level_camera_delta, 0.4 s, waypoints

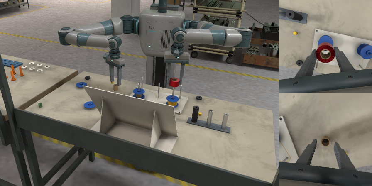R -138 730 1465, 1 100 0, -73 0 68, 56. L 205 618 1253, 0 100 0, -100 0 5, 55. Base. Camera 787, 1 48 88, 100 -2 0

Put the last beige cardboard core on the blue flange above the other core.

R499521499 L500538501500500500490 B500500500
